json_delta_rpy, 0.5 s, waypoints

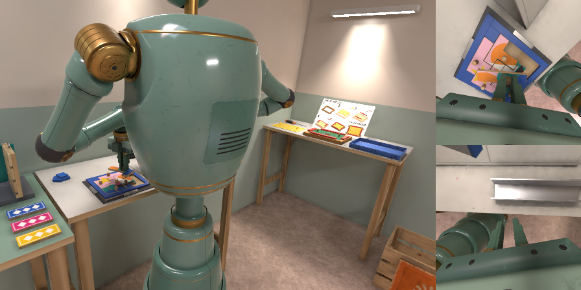R 215 -296 71, 25 7 -97, 26 -97 0, 20. L 332 70 81, 1 0 -100, -92 -40 -1, 11. Base. Camera -574 494 516, 65 -69 -32, -71 -70 8

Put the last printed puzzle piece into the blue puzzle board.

{"right": {"position": {"x": 0.0, "y": -0.1, "z": -0.1}}, "left": {"position": {"x": -17.6, "y": -34.3, "z": -3.9}, "rotation": {"roll": 0.1, "pitch": 0.1, "yaw": -21.3}, "grip": 0.00}}
